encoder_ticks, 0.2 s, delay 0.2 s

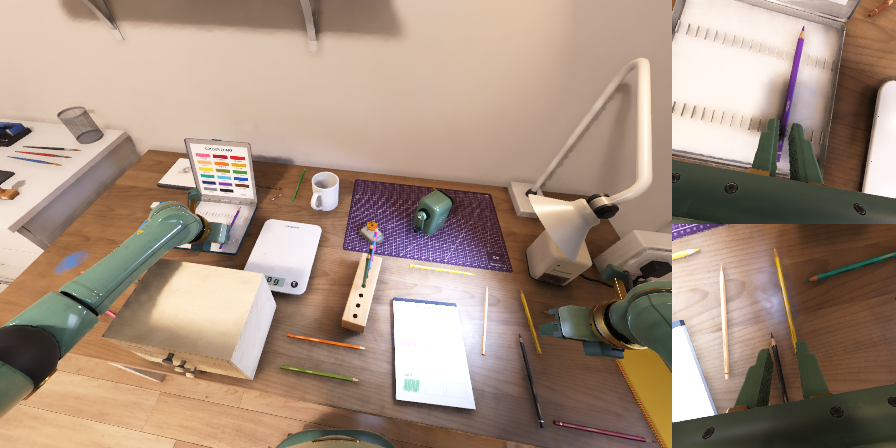R joints -21 42 18 125 74 -104 53, 320 -426 86, 24 -3 -97, -15 -99 -1, 26. L joints 38 35 -40 73 55 -63 33, 598 316 24, 50 -6 -87, -13 -99 0, 12. Torso joints 344. Base. Head 0 50. Camera 140 0 626, 64 0 -77, 0 -100 0
1815,2531,2248,3466,2895,865,2651,26,2484,2445,1593,2877,2675,1328,2418,12,344,0,0,2048,2049,2617

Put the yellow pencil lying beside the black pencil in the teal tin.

1863,2520,2209,3376,2850,916,2585,26,2485,2445,1593,2877,2675,1328,2418,12,344,0,0,2048,2049,2617
